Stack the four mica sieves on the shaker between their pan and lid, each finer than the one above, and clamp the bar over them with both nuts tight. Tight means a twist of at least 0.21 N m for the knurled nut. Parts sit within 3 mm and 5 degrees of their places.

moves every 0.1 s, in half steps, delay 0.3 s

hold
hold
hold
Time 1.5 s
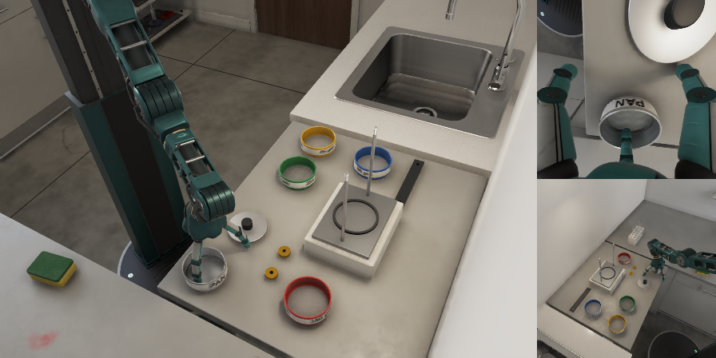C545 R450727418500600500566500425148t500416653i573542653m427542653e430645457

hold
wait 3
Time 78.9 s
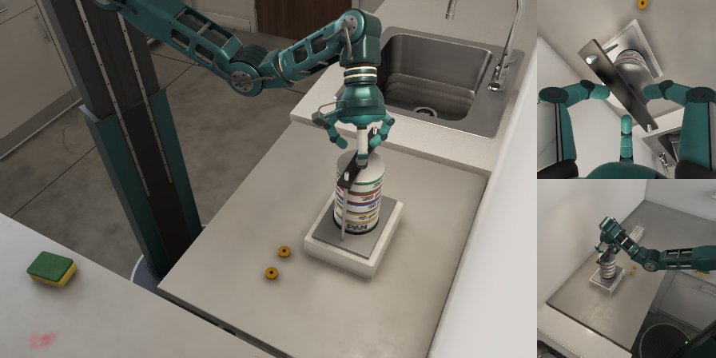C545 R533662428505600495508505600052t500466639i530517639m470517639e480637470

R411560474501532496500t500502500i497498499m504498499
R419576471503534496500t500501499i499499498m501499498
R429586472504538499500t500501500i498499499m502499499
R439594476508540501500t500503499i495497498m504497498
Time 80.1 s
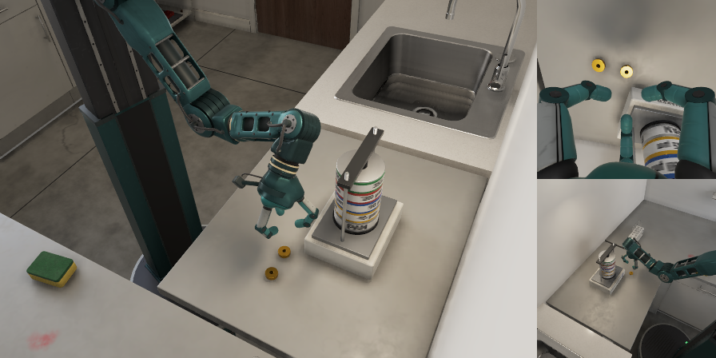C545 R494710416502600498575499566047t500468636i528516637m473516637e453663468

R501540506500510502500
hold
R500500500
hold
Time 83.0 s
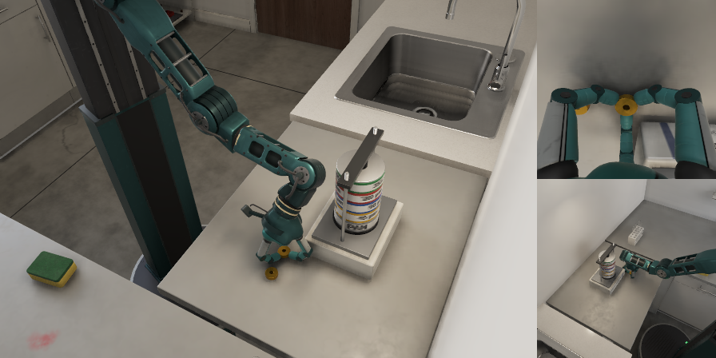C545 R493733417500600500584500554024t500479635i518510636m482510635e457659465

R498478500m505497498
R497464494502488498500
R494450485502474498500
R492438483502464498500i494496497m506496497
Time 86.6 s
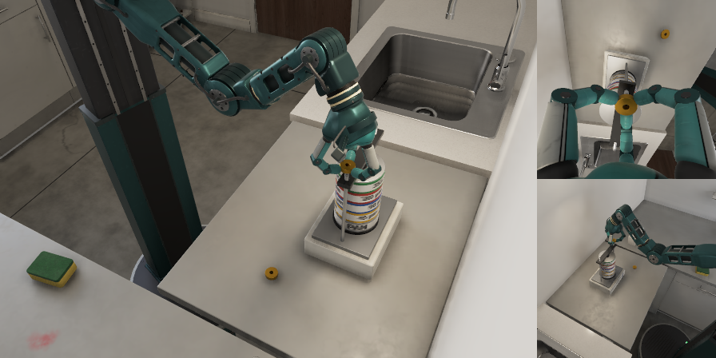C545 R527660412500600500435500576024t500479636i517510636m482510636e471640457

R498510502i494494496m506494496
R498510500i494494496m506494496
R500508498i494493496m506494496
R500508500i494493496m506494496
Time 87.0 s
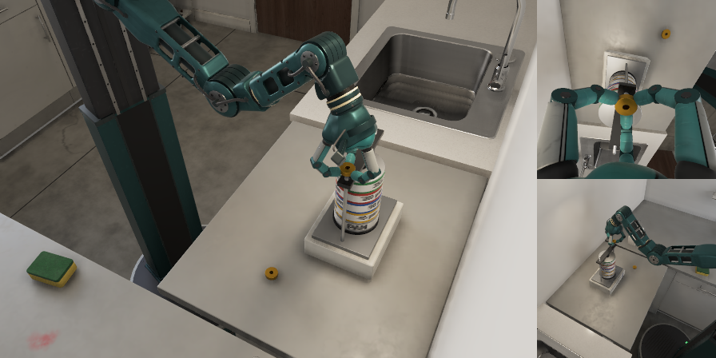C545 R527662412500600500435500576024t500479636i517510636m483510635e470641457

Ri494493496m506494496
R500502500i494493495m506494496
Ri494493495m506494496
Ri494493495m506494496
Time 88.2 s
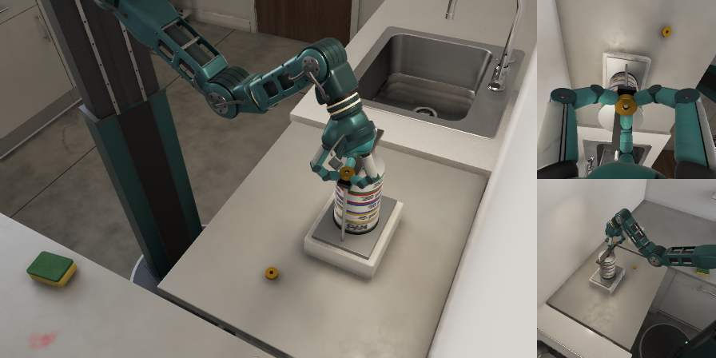C545 R527665412500600500442500581025t500479636i518510636m482510636e470642458

R500498500t500499500i501500500m499500500
R499494504t500498500i501501500m499501500
R501488508t500500499i500500499m500500499
R500482514t500500499i501500500m500500499
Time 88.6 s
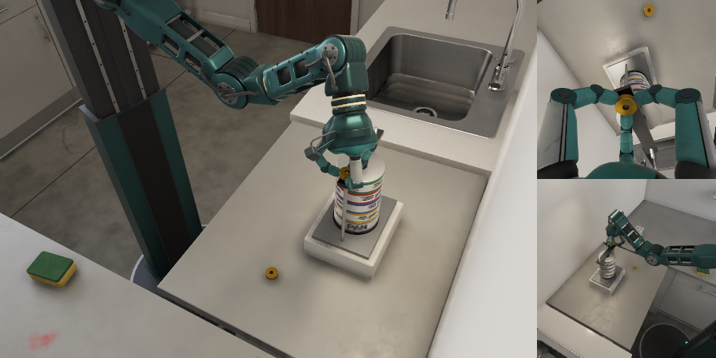C545 R527665412500600500487500599026t500479636i518510636m482511636e475638460

R495480522t500499499i502501500m498501500
R477482533t500493499i508504500m493504500
R460490543500500500500t500490504i512507506m488507507
R459494561t500487510i515508513m486508513
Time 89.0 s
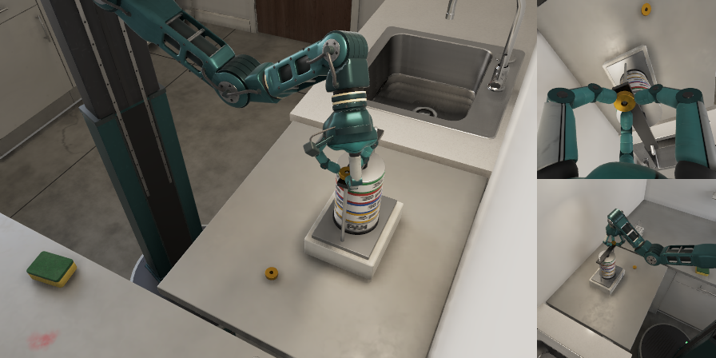C545 R527663413500600500488500599029t500475637i519511636m481511635e475637461

R472498573t500485513i515509515m485509515
R495500568t500483509i514508509m485509509
R513502552t500484504i516509504m484509504
R526502530t500486501i516509502m484510502
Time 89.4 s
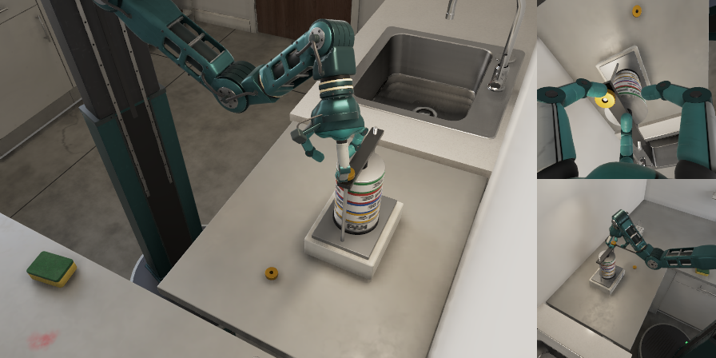C545 R521661420501600500489500599057t500459643i530517642m470517642e473643464

R529502510i513507501m487507501
R529500494
R528500484t500493500
R526500473
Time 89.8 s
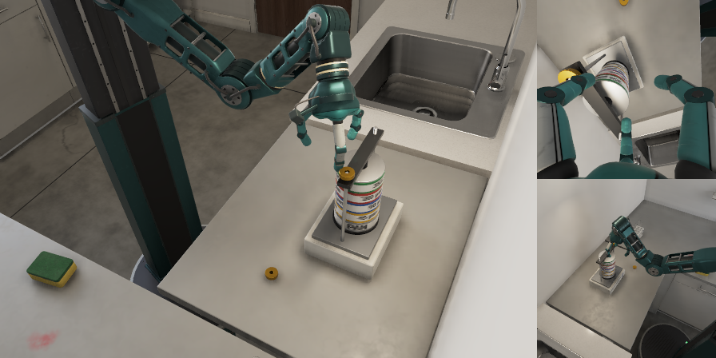C545 R523661432500600500489500599103t500440653i552530653m448530653e475645471

R521502465t500488499
R507504461t500485499
R491504460t500484498
R474500470t500487498
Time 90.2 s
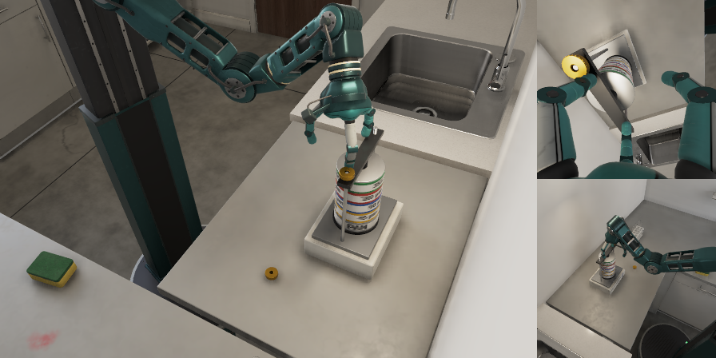C545 R528660431500600500488500599107t500444653i556532653m444532653e477641469

R466498485t500493498
R467498506t500503500
R473500519t500507501
R482502526t500508502
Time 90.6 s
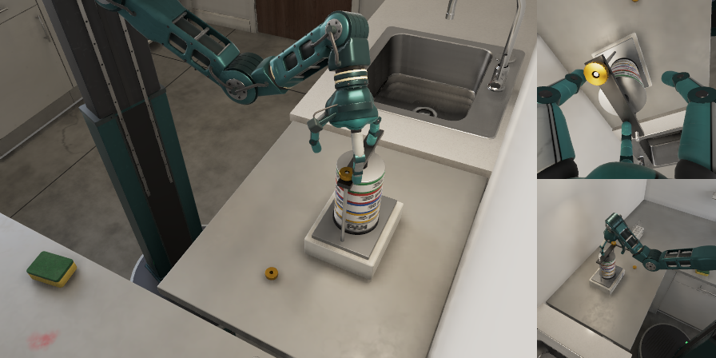C545 R527661424500600500488500599118t500427651i556532653m444533653e476642466

R488502529t500510502
R498500532t500512502
R508500533t500514502
R523500527t500514501
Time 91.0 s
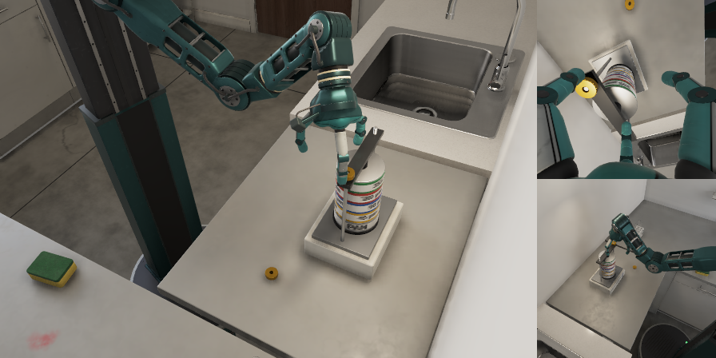C545 R521661427500600499489501599120t500426651i556532653m444533653e474645468

R536502515t500509500
R537502495t500502500
R531502482t500495500
R520498472t500493500
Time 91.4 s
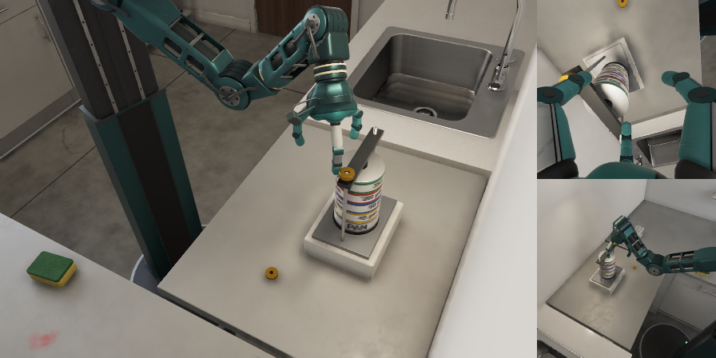C545 R521661432500600500490500599111t500439653i556532653m444533653e474646471

R510498469t500490500
R499498466t500488499
R488500466t500487499
R477500473t500487498
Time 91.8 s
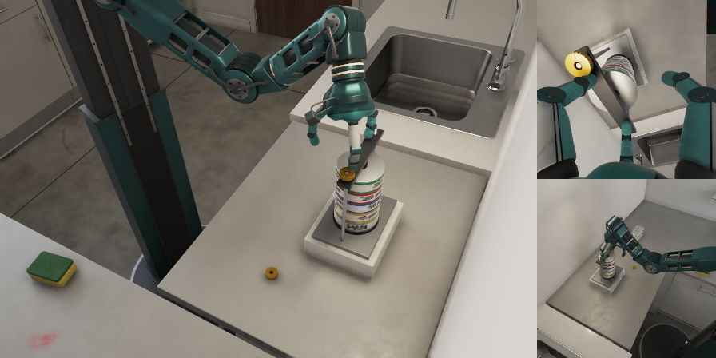C545 R529661431500600500488500599108t500443653i556532653m444533653e477641470

R464498483
R460498501t500496499
R466498515t500500499
R478500527t500503500
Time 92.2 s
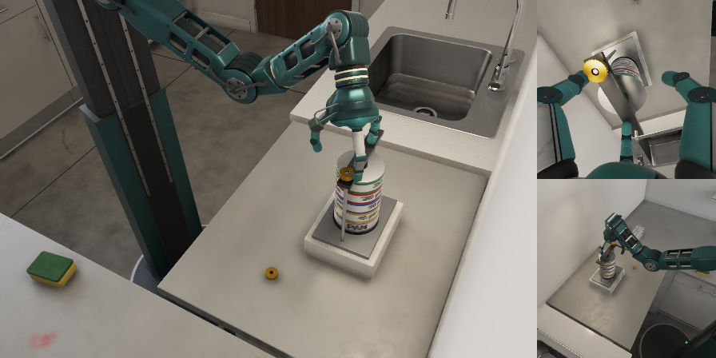C545 R529661426500600500487500599116t500432652i556532653m444533653e477640467

R490502531t500505501
R500504530t500508502
R508502529t500511502
R523500523t500513502
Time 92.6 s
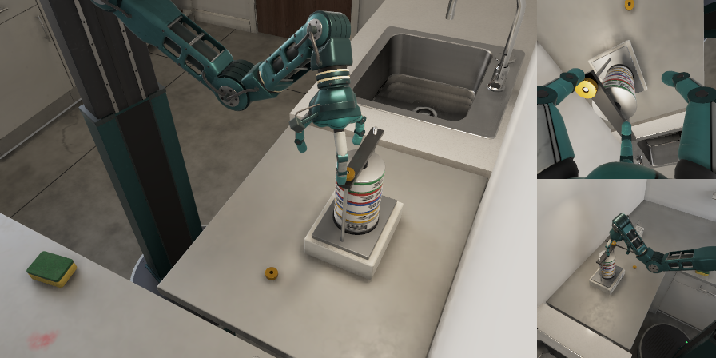C545 R521661427501600500489500599120t500425650i556532653m444533653e474645468

R534502515t500512502
R544502502t500508501
R546504486
R532504474t500498500
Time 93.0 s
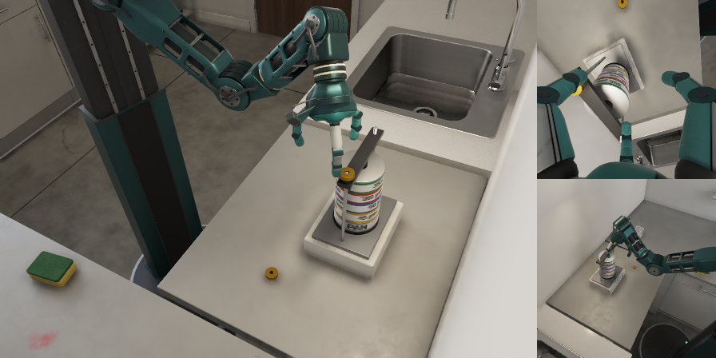C545 R521661432500600500491500600113t500435652i556532653m444533653e475645471

R514500468t500495500
R499498466t500493500
R486496468t500491499
R475498476t500490499
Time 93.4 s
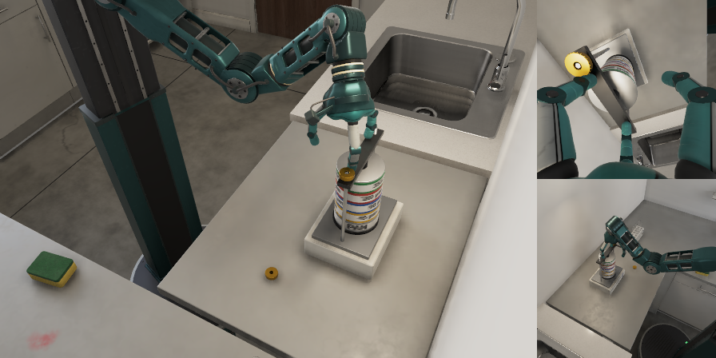C545 R529661431499600500488500599108t500443653i556532653m444533653e477642470

R468500486t500490499
R469500492t500495499
R482498500
Rt500503500
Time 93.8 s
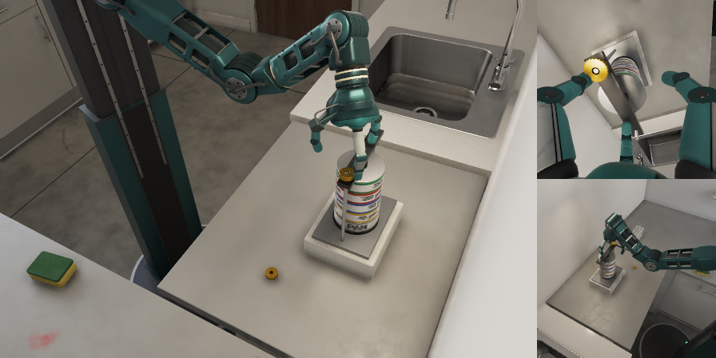C545 R529661426500600500486500599113t500435653i556532653m444533653e477640467

Rt500504500
R503500505t500505501
R491500509t500506501
R477500517t500507501
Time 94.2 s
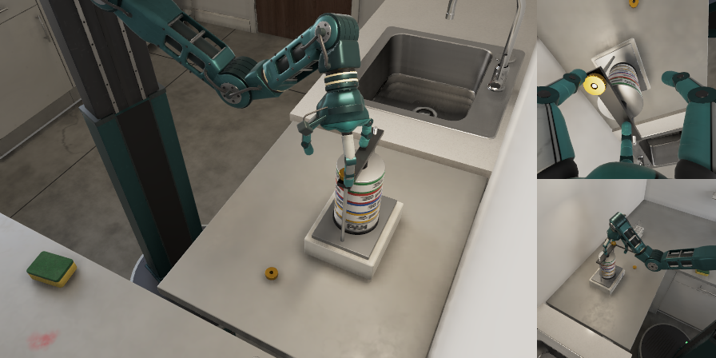C545 R525661424500600500488500599117t500429652i556532653m444533653e475642466

R474500527t500509501
R479500534t500511501
R495500538t500513502
R510500534t500513502
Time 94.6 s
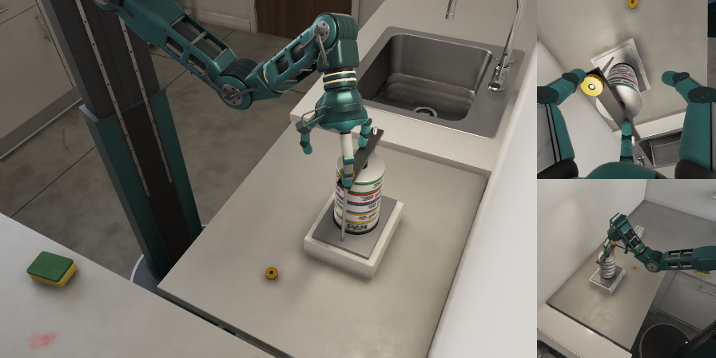C545 R523661425500600500489500599118t500427651i556532653m444533653e474645468

R523500523t500510501
R531502508t500503500
R531502492t500496500
R527500481t500494500
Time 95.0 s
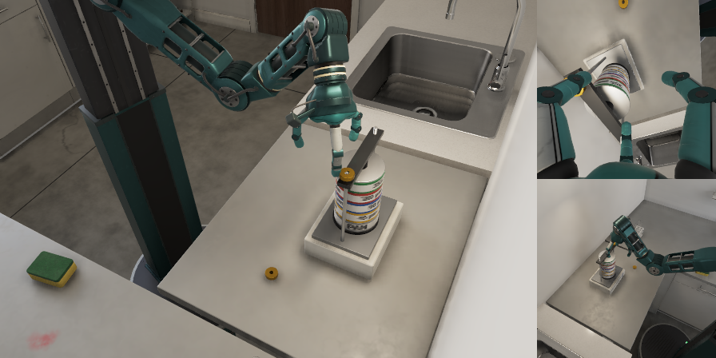C545 R520661431500600500489500599111t500438653i556532653m444533653e474646470

R520498474t500491499
R514498468t500489499
R505500462t500486499
R491500462t500484498
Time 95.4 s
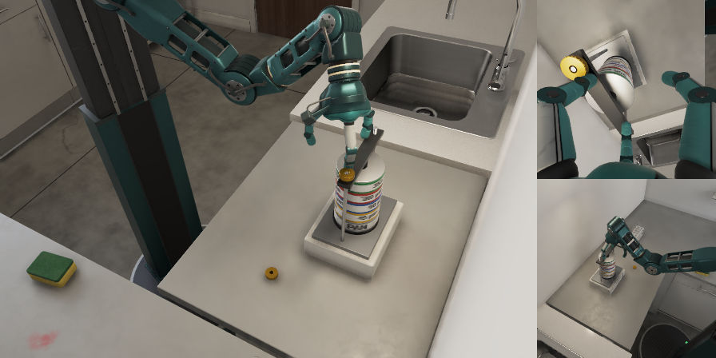C545 R527661432500600500488500599108t500444653i556532653m444533653e476643470

R475500472t500487498
R465500487t500492498
R465500505t500502500
R471500520t500506501
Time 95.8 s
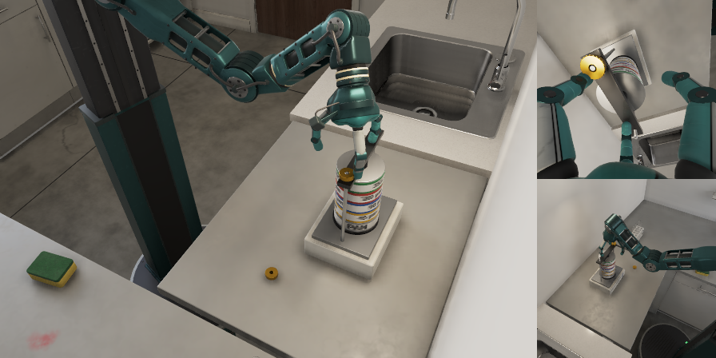C545 R530661427500600500487500599114t500434653i556532653m444533653e477640467

R480500528t500507502
R488500529t500509502
R498500530t500512502
R508500531t500513502
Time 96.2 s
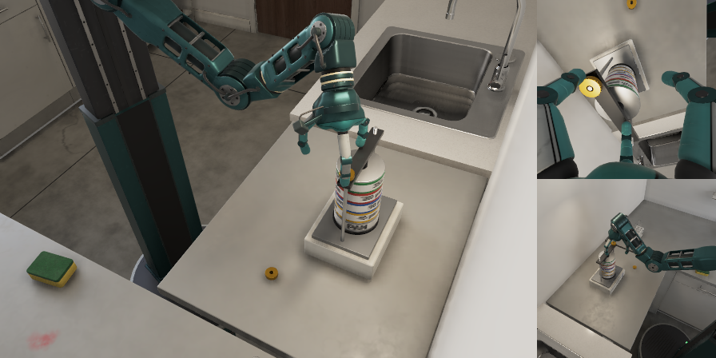C545 R522661426501600500489500599119t500427651i556532653m444533653e474644467

R523500527t500513501
R534500517t500509500
R541502497
R535502483t500498500
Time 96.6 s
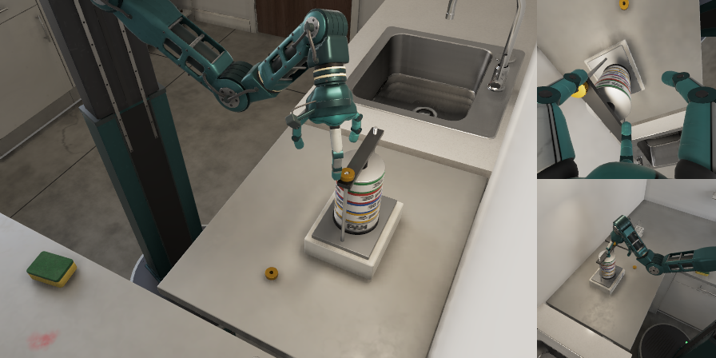C545 R520661430500600500490500600115t500433653i556532653m444533653e473646470

R524500473t500493500
R512498469t500490500
R499500466t500487500
R488500466t500486499
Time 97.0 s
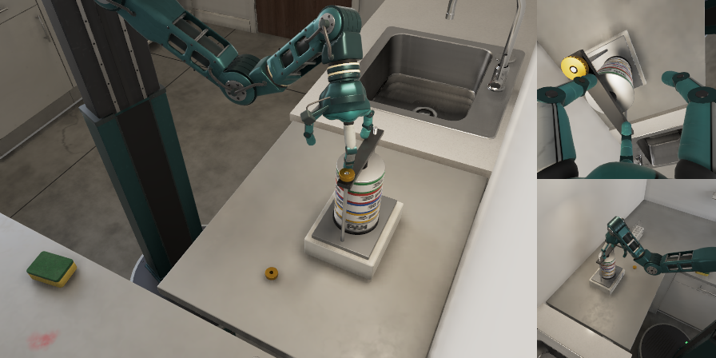C545 R527662432500600500489500599107t500444653i556532653m444533653e476643470

R477500475t500486498
R464500483t500489498
R460498501
R468498516t500500499
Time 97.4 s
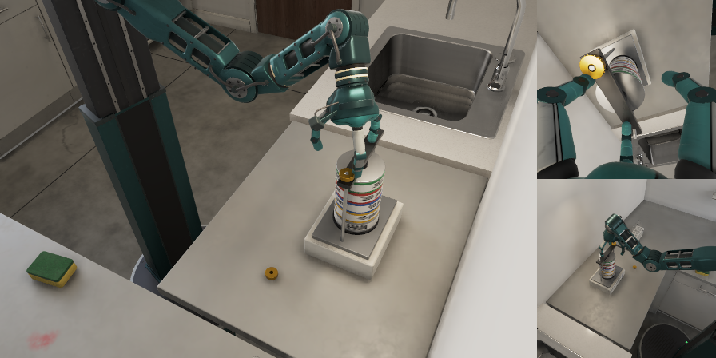C545 R530661427500600500487500599112t500438653i556532653m444533653e477640468

R480500528t500505501
R490502531t500508501
R498502530t500511502
R508500527t500514502
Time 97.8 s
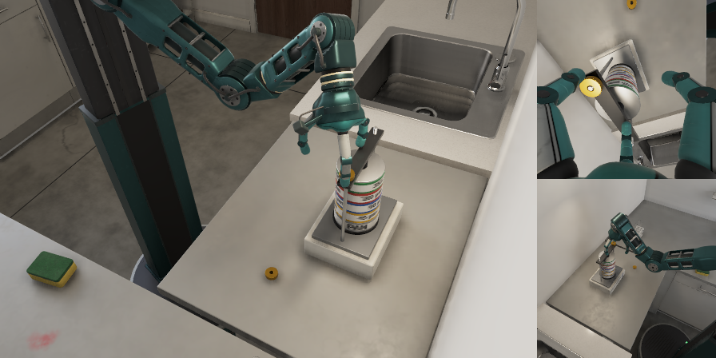C545 R522661426501600500489500599119t500426651i556532653m444533653e473645468

R523500523t500514502
R534502517t500511502
R542502502
R538502485t500499500
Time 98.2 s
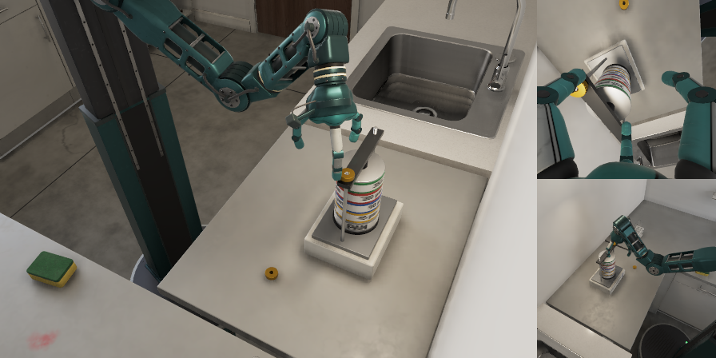C545 R520661431500600500491500600114t500434652i556532653m444533653e474646470

R528500474t500494499
R513498467t500492499
R499498466t500490499
R486498468t500488499
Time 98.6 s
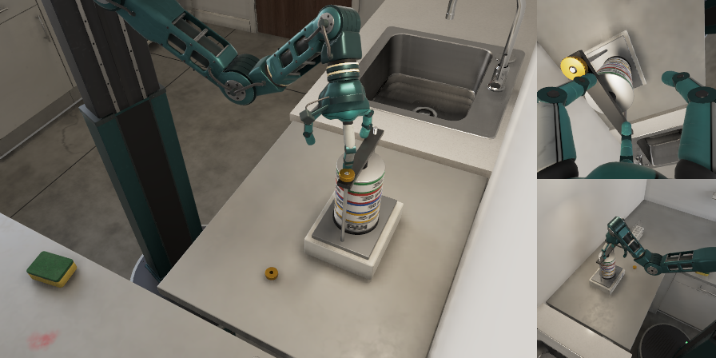C545 R527662432500600500489500599108t500443654i556532653m444533653e476643470

R477500475t500487499
R466500483t500489499
R471498492t500495499
R486498500t500500499
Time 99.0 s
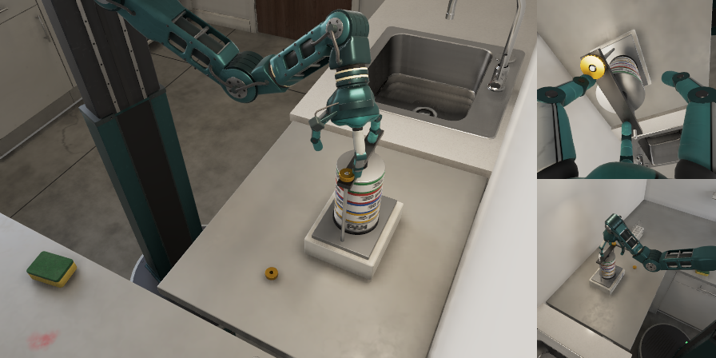C545 R529661426500600500487500599113t500436653i556532653m444533653e476641467

R501498506t500503500
Rt500505501
R504502503t500506501
R491500509t500508502
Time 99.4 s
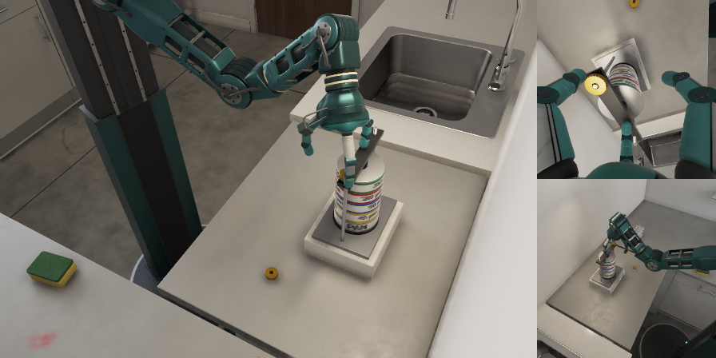C545 R524661424500600500488500599118t500428651i556532653m444533653e475642466

R477500517t500508501
R476500527t500510501
R481500534t500512501
R495500538t500514502
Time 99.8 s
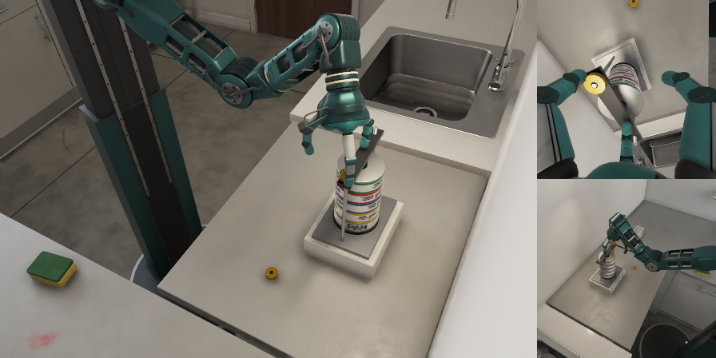C545 R525661425500600500489500599117t500429652i556532653m444533653e475643467

R510500534t500514502
R525502524t500511501
R531502508t500504500
R531502492t500495499
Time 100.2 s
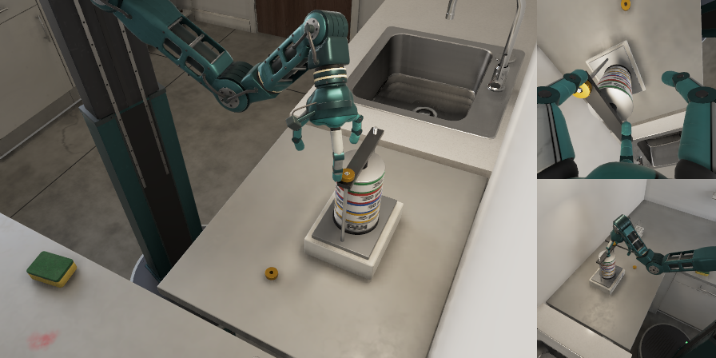C545 R520661429500600500490500599115t500433652i556532653m444533653e473646469

R526500483t500492499
R520498474t500491499
R512498469t500488499
R503498464t500486499
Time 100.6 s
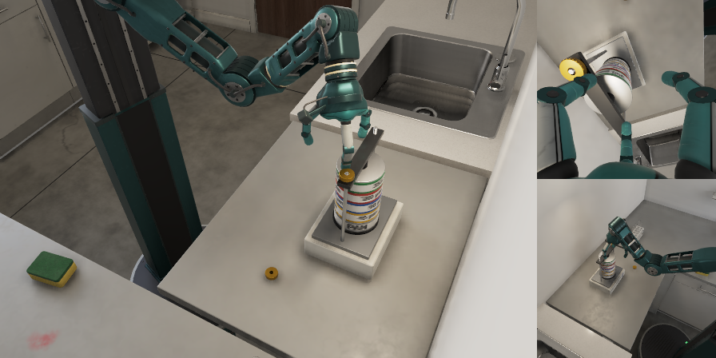C545 R526662432500600500488500599108t500443653i556532653m444533653e476644471

R491500462t500484499
R477500459t500486499
R471500462t500492499
R481498479t500502500
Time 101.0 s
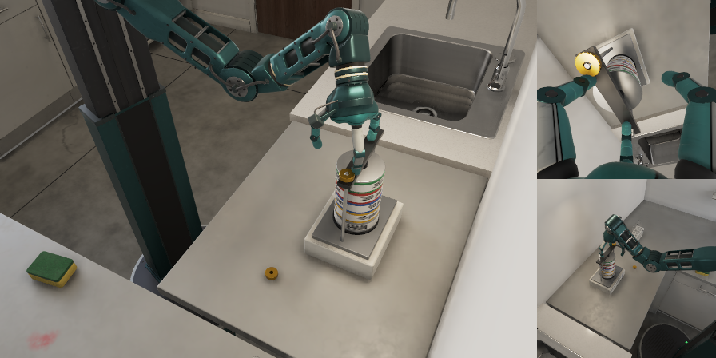C545 R530661428500600500487500599110t500440653i556532653m444533653e477640468

Rt500507501
hold
hold
hold
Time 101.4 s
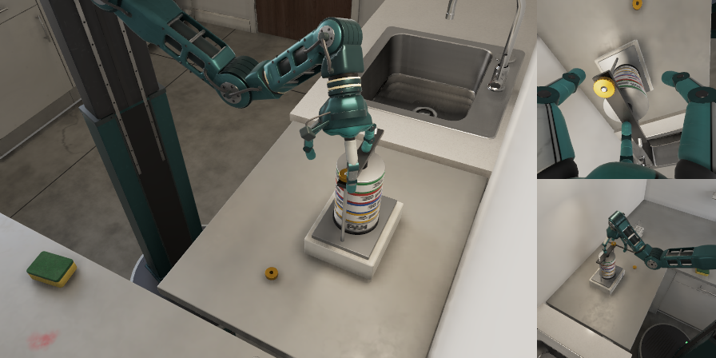C545 R525661421500600500488500599118t500428652i556532653m444533653e475641465

hold
hold
R498500500
R500500500
